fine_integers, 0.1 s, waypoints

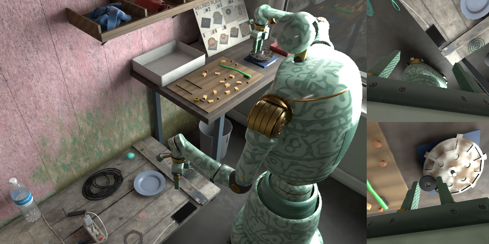R 490 -519 909, 0 1 -100, -15 -99 -1, 35. L 422 292 630, 0 0 -100, 47 -88 0, 110. Base. Camera -139 991 1746, 46 -60 -66, -80 -61 0
48988,-51939,90872,-31201,2415,44,3480,42161,29179,63034,-30477,-7597,27,11000,0,0,0

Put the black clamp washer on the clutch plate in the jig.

48421,-54622,90915,-31283,2288,73,2603,42138,29185,63034,-30474,-7596,27,11000,-1,48,-2
